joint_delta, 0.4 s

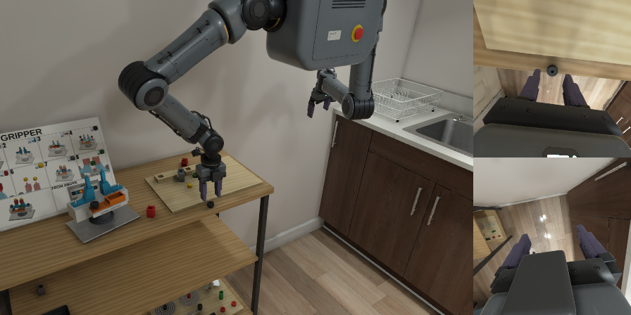R joints -14 -4 24 113 19 -80 -43, 350 -446 164, 24 -21 -95, -3 -98 21, 94. L joints -1 64 -68 114 -29 -48 -83, 132 294 54, 0 0 -100, -8 -100 0, 46. Torso joints 776. Base. Camera -788 855 775, 72 -52 -47, -57 -82 4

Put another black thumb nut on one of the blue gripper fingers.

L500483492470520509474500 B500500500
